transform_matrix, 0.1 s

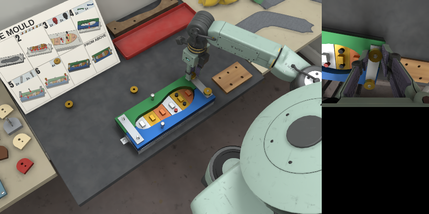R 619 -211 87, 0 1 -100, 17 -99 0, 27. Base. Camera 143 312 1038, 39 -31 -87, -60 -80 2
matrix: 0.986 0.168 0.004 0.619 0.168 -0.986 0.005 -0.211 0.005 -0.005 -1.000 0.087; gripper: 0.027
base: 0.000 0.000 0.000

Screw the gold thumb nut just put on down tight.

matrix: 0.982 -0.189 0.001 0.618 -0.189 -0.982 0.000 -0.211 0.001 0.000 -1.000 0.087; gripper: 0.014
